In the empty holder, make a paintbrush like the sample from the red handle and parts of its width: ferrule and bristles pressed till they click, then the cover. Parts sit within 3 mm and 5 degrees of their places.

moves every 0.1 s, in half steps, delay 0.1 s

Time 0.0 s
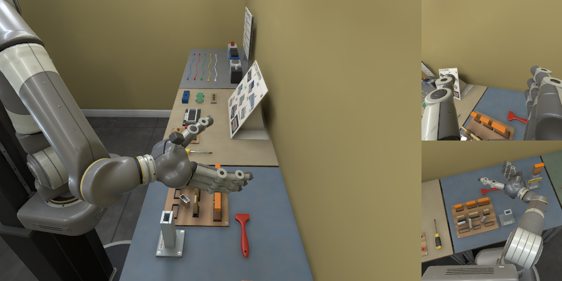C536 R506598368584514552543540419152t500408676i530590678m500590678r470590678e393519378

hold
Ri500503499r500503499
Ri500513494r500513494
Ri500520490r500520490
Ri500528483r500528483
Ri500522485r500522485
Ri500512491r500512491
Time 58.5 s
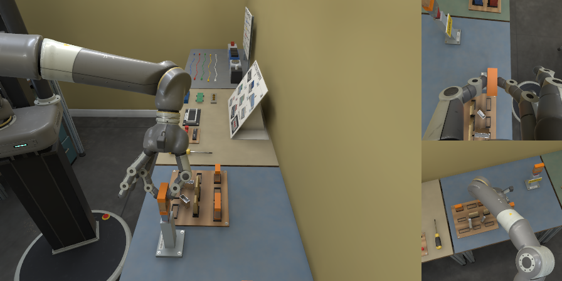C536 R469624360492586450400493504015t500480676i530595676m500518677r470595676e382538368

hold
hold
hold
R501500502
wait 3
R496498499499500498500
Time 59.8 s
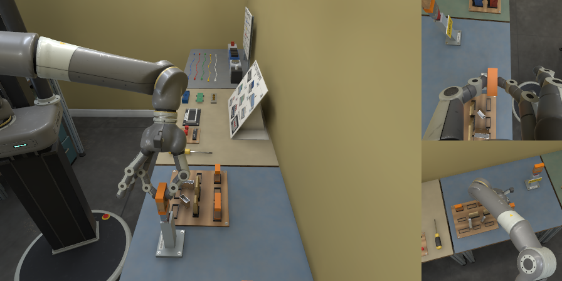C536 R468624360494586449400495504015t500480676i530595676m500518677r470595676e381537368

R500504500
R500510500
R502508501
R502502501
hold
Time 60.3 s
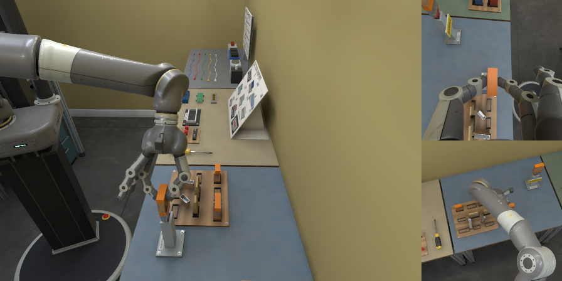C536 R468625360494586449400495504015t500480676i530595676m500518677r470595676e382538368

hold
R502500499
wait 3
Rt500504499m500495499
R500498500t500501500m500499500
Rt500498500m500501500
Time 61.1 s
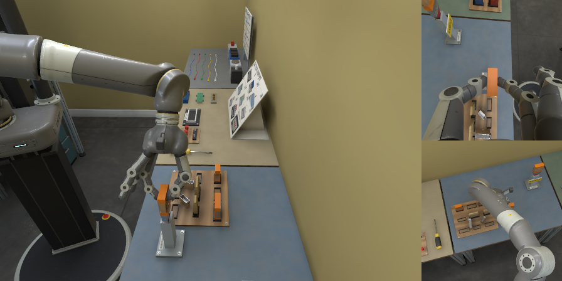C536 R469625360494586449400495504016t500480676i530595676m500519678r470595676e382538368

Rt500497500m500502500
Rt500496499m500503499
R500496500t500491500i500509496m500508500r500509496
R501478512t500485500i500517491m500514500r500517491
R501456527i500517490r500517490
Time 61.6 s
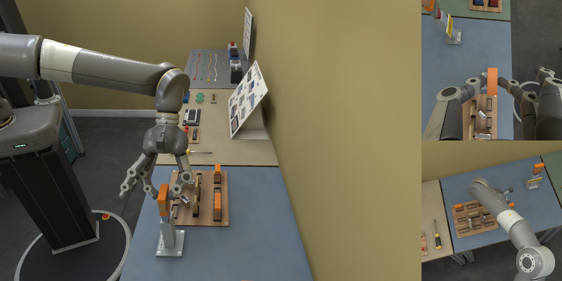C536 R469625360494586449400495504028t500473676i530599674m500525678r470599674e382537369

R504438545i500516489r500516489e499474527
R505430557i500514489r500514489e504474536
R507434562i500511491r500511492e508474543
R505440565m500501500r500507495e508476545
R505448557i500504497e509480541
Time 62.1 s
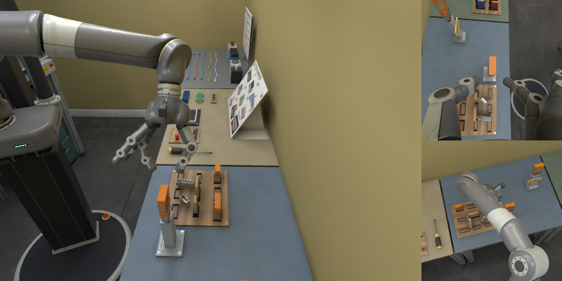C536 R470609372494586449400495503049t500463676i530621660m500535678r470621660e382531376

R504460545r500501499e507486533
R503478526e505494519
hold
hold
hold
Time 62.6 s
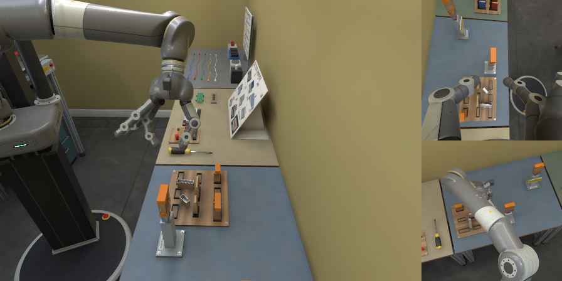C536 R472601382494586449400495504050t500462676i530625657m500535678r470625657e384528383

R496516478494500500500t500504500m500497500
R495534458485500500500t500505500m500490500
R493546444481500499500t500505500
R492548442479500499500t500505500m500496500
R491552444477500500500t500505500m500498500e511524487
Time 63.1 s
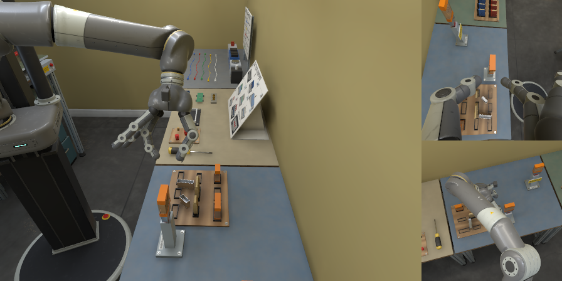C536 R470608373494580440400495504037t500467676i530625657m500527678r470625657e384530381

R494554448475500501500t500501500e513528488
R496554455479500499500t500503499i500497502m500494499r500497502e517526493
R496550470483498498500t500503500i500499500m500499500r500499500e516524498
R497540482487498499500t500503499i500499501m500497499r500499500
R497530490494500500500t500502501i500502498m500502501r500502498
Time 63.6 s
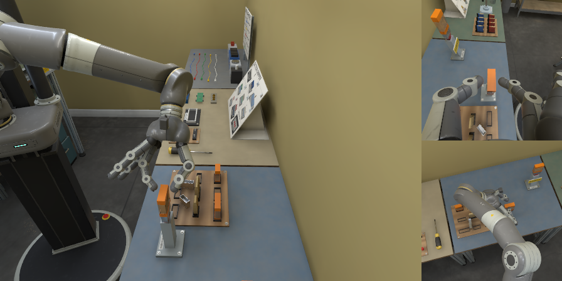C536 R468622361493567426400496505029t500471676i530623658m500524677r470623658e389537379

R499514496r500501499
R498504499498500501500r500501500
hold
Rr500501500
Rt500506500m500495500
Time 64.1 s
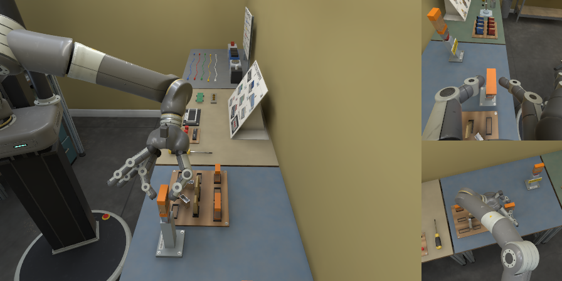C536 R468625360493565425400496505030t500472676i530624657m500525678r470625657e389538379

R500500500m500489500
Rt500507500m500494500
Rt500507500m500494500
Rt500503499i500500501m500497499
Rt500504498i500499502m500492497r500498501
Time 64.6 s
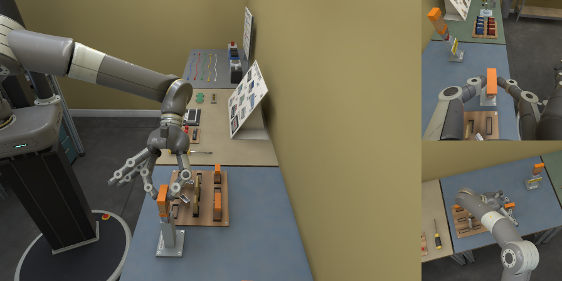C536 R468625360493565425400496505017t500479677i530625656m500519679r470625657e389538379

Rt500506497i500494505m500487495r500494505
Rt500507497i500493506m500486495r500491508
R500498500t500508497i500493506r500492506
R500494500499500498500i500492506r500494504
R500490500499502498500i500492506r500495504
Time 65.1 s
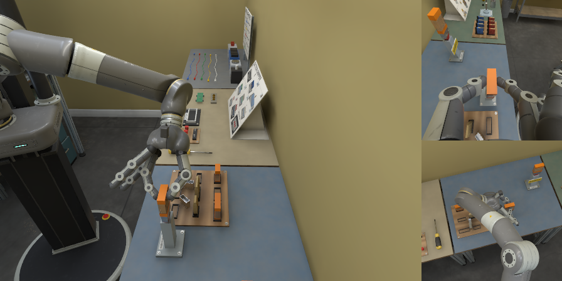C536 R469625360493565425400496505015t500479676i530618663m500517678r470613667e389538379

R498494501i500492506r500493504
R498502501i500492505r500493504
R498508499i500492505
R500508500i500495503r500494503
R501506502498500501500i500494503r500494503
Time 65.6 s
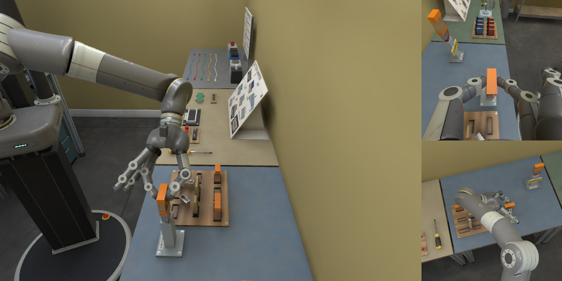C536 R468625360493565425400496506015t500479676i530605671m500517678r470604672e389538380

R501502504
R500502506498498499500r500495502
R499502504i500496502r500496502
R501500502498500501500
Ri500496502r500498501
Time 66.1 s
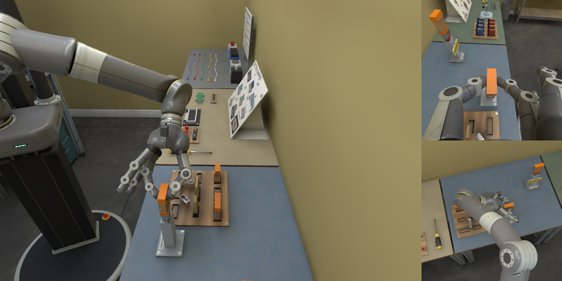C536 R468625361494564423400497505015t500479676i530600674m500517678r470597675e390538381

R500502500
hold
Rt500506498m500490497
R500500500t500502499m500497499
Rt500499500i500501500m500501500
Rt500498500m500502500
R499500498t500497500m500503500
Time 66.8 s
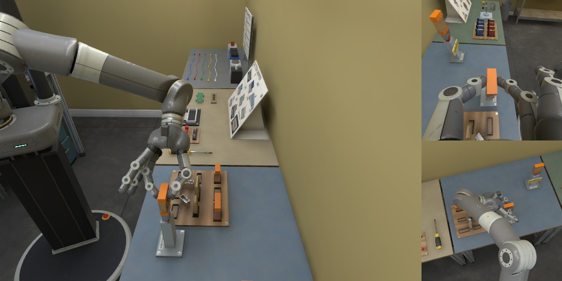C536 R469625361494563423400497505018t500478676i530597676m500519678r470595676e390538381

Rt500496500m500504500
R501494502t500488500i500512493m500512500r500515492
R499476513t500486500i500515491m500515500r500517491
R501456527i500515491r500517490e495480514
R502438545i500514490r500515489e494474524
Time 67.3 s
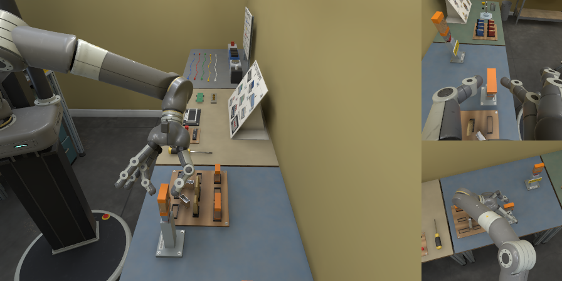C536 R469620364494563423400497505045t500465676i530611668m500534679r470610668e390536383

R503432557i500511491r500512490e496470538
R503432565i500509492r500510492e498472544
R503438565i500509492r500506495
R503448557
R502460545i500505496
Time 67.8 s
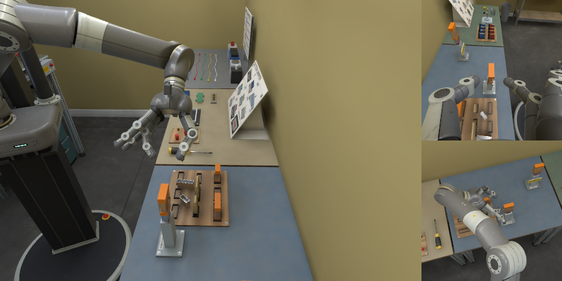C536 R470603380494564423400497505051t500462676i530622659m500536679r470624657e389528394

R501478525i500503497m500499500
R500494506
Ri500501499
hold
hold
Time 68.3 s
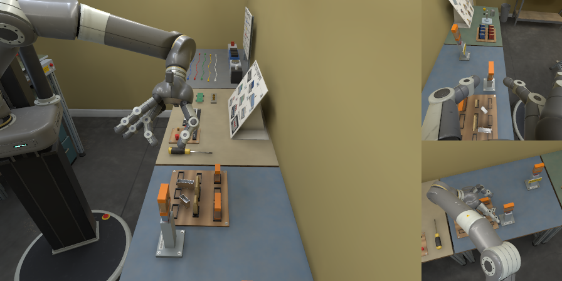C536 R470600383494563423400496505050t500462676i530625657m500535679r470624657e389528397

hold
hold
hold
hold
hold
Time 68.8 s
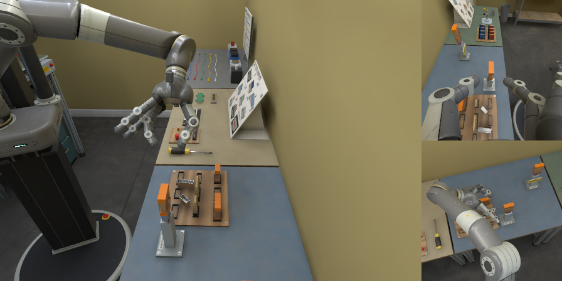C536 R470600383494563423400496505050t500462676i530625657m500535679r470624657e389528397

hold
hold
hold
hold
hold
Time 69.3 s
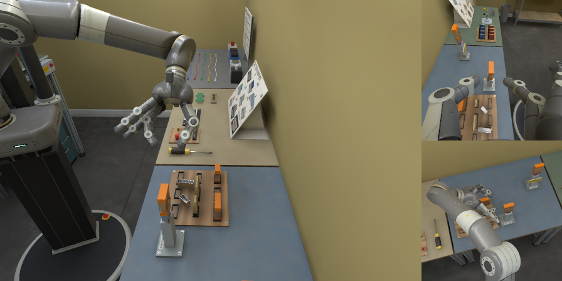C536 R470600383494563423400496505050t500462676i530625657m500535679r470624657e389528397

done
